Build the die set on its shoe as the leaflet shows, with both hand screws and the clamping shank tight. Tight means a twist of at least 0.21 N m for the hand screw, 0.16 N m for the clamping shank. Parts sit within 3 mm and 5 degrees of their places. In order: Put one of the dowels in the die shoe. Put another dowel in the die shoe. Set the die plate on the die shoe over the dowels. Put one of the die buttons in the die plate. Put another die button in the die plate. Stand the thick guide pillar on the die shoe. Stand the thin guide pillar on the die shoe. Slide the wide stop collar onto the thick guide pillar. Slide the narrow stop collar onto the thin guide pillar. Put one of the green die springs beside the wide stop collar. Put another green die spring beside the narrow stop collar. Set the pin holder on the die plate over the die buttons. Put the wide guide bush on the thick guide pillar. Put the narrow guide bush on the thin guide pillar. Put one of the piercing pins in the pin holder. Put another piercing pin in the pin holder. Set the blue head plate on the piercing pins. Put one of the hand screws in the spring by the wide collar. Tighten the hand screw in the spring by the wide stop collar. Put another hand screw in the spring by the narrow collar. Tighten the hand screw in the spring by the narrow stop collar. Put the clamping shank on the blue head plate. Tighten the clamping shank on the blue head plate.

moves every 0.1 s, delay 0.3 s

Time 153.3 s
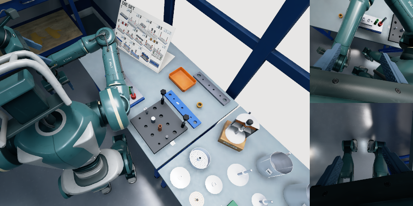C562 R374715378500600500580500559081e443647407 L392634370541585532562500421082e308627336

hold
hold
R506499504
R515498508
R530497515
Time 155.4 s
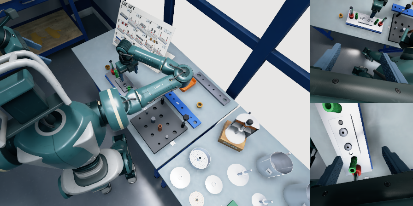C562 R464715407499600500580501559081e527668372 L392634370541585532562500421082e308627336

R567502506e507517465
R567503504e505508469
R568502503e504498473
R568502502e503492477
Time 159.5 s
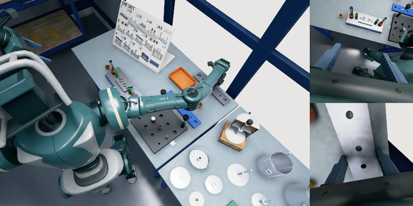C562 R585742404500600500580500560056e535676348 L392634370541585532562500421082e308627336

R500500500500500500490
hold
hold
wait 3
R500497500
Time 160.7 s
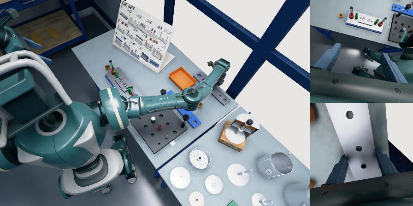C562 R585742404500600500580500560056e536676347 L393634371541585532562500421082e308627336

Re500503499
hold
R499495500
hold
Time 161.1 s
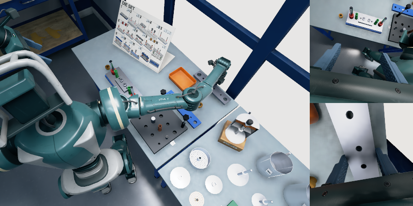C562 R585739404500600500580500560056e536676347 L393634371541586532562500421082e308627336

R496493502500499500500
R490491507500498500500
R481487515500497500500
R471481522500496500500
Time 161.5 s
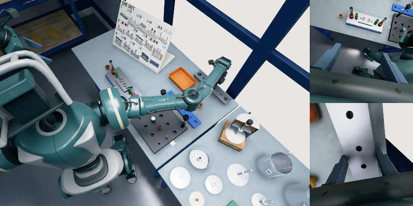C562 R585739404500600500580500560056e536677347 L393634371541585532562500421082e308627336

R460475527501495500500e500500501
R451468529501493500500e499504502
R444461529501492500500e499501506
R441455525501491500500e498500508
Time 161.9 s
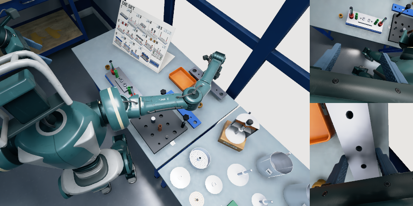C562 R573734413500600499577500564056e536676347 L393634371541586532562500421082e308627336

R441453518501491501500
R448454511501493501500
R459461504501495501500
R473471501501496500500
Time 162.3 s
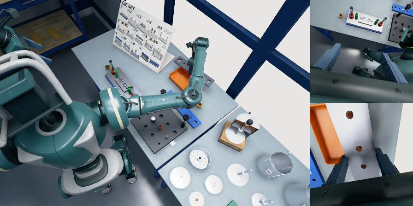C562 R552720423501600500569499572056e535676349 L393634371541586532562500421082e308627336

R487484499
hold
hold
hold
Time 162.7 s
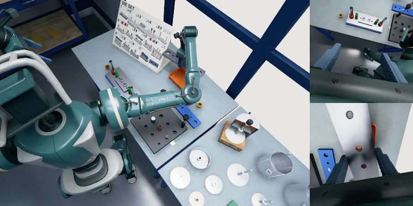C562 R537707424501600501564499577056e535675352 L393634371541585532562500421082e308627336

hold
hold
R499494499
R498493498
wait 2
R499494499
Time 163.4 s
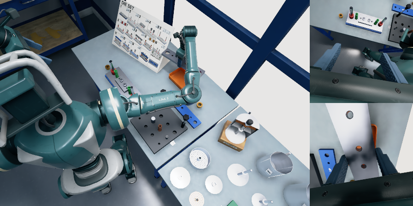C562 R537707424500600501564499577056e535675352 L393634371541585532562500421082e308627336

hold
R498494499
R491494502500499500500
R472494508500496501500e497501510
R445493514501492501500e495500517
R424491514501489501500e493496522
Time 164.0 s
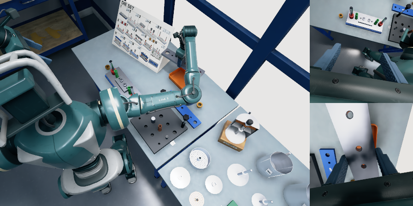C562 R536707424500600501564499577056e535675352 L393634371541585532562500421082e308627336

R418489507500487500500e492492524
R427490497499488499500e492490522
R447492492499492499500e494491515
R470493493499496500500e496494508
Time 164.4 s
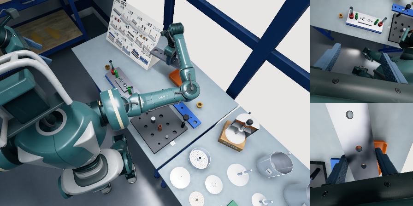C562 R516706429499600502557499582056e533674358 L393634371541586532562500421082e308627336

R489494496e498498503
R499495499500499500500
hold
hold
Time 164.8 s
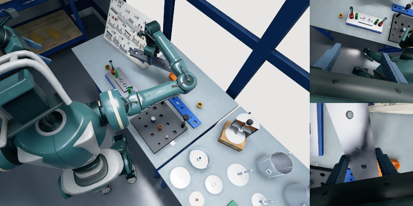C562 R492705427499600500546500589056e530671366 L392634371541585532562500421082e308627336

R499494499
R494493500
R485489501500498500500
R472483502500496500500
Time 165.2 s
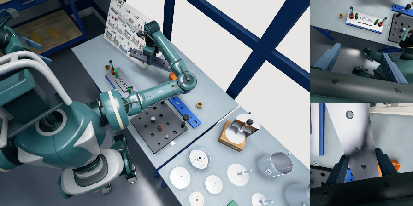C562 R492705427499600500545500589056e530671366 L392634371541585532562500421082e308627336

R460478502500494500500
R449474499500492500500
R441472494501491500500e478471529
R435470487501490500500e475465527
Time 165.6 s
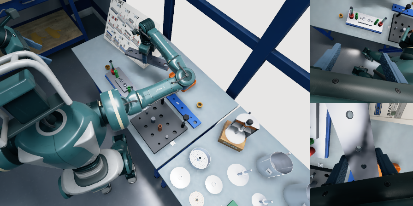C562 R484702428499600500542501591056e529669369 L393634371541585532562500421082e308627336

R433469479500490500500e471463526
R434472471500490500500e469463522
R438475464500491500500e469462516
R446480459500492500500e471463510
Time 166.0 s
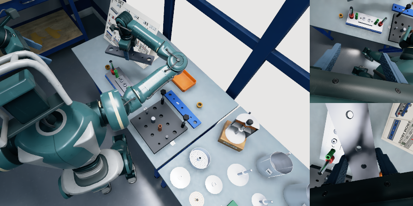C562 R459691425500600500530500596056e520657381 L392634371541586532562500421082e308627336

R455484458500494500500e474466505
R467489463500496500500e479472500
R478493471500497500500e485479498
R488495482e492487498
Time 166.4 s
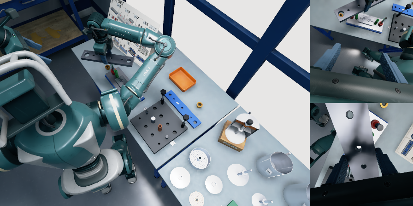C562 R433684409500600500517500598056e506642389 L392634371541585532562500421082e308627336

R495495493e497493498
Re500499499
hold
hold
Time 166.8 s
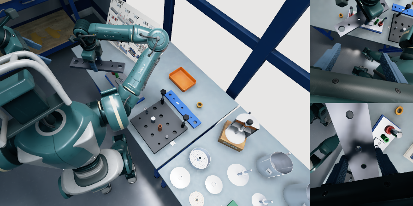C562 R425682398500600500514500599056e499633389 L392634370541585532562500421082e308627336

hold
hold
R501495500
R501496500
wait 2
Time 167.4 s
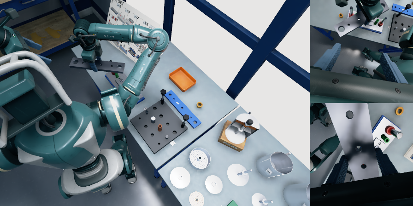C562 R425682399500600500514500599056e499633389 L392634371541585532562500421082e308627336

R500495499
hold
R497497500
R493501502
R484509506
R475518511e476496513
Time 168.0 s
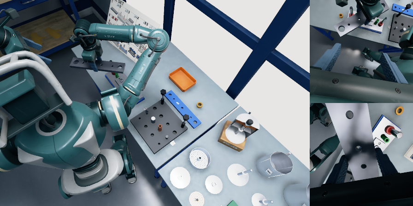C562 R425683399500600500514500599056e499633389 L392634371541585532562500421082e308627336

R467525515e468498517
R464528516e463501519
R463529516e461504519
R462529516e460507518
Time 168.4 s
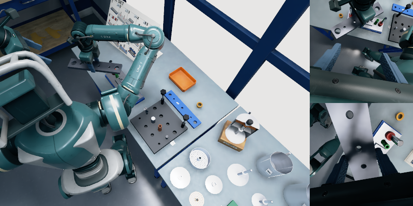C562 R419688402500600500514500599056e493633393 L392634370541585532562500421082e308627336

R462529516500500501500e459511516
R462528516e459513514
R463527516e459514511
R465526515e461515509
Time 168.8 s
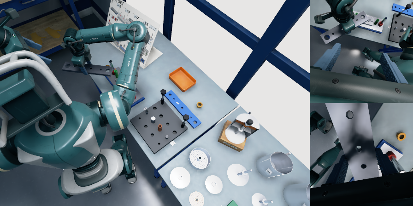C562 R403703409501600500514500599056e476635401 L392634371541585532562500421082e308627336

R471521512e468514506
R480512509e478510503
R490503505e488505501
Re496500500
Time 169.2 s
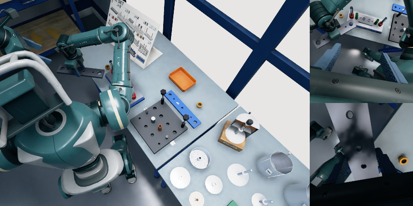C562 R388717416500600500514500599056e459642406 L392634371541585532562500421082e308627336

R499494499
R500494499
hold
hold
